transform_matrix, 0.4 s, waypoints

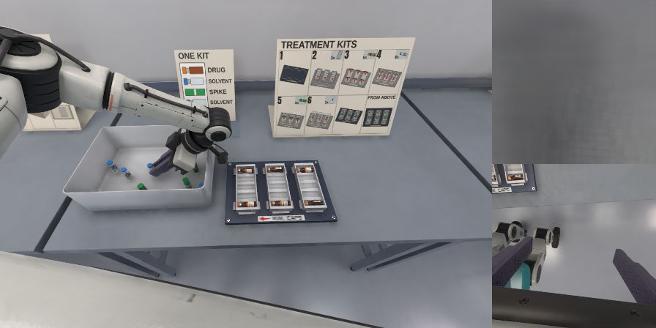R 290 -329 322, 0 0 -100, 0 -100 0, 128. L 428 331 33, -14 76 -64, -98 -19 0, 15. Base. Head 10 52. Camera 144 13 487, 60 11 -79, 17 -98 0
right matrix: 1.000 0.000 0.000 0.290 0.000 -1.000 0.000 -0.329 0.000 0.000 -1.000 0.322; gripper: 0.128
left matrix: 0.123 -0.982 -0.143 0.428 -0.628 -0.189 0.755 0.331 -0.769 -0.003 -0.640 0.033; gripper: 0.015
base: 0.000 0.000 0.000
head: 0.175 0.910

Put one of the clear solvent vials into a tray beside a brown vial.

right matrix: 1.000 0.000 0.000 0.291 0.000 -1.000 0.000 -0.330 0.000 0.000 -1.000 0.322
left matrix: 0.130 -0.981 -0.146 0.428 -0.633 -0.196 0.749 0.331 -0.763 -0.004 -0.646 0.043; gripper: 0.005
base: 0.000 0.000 -0.001
head: 0.178 0.910
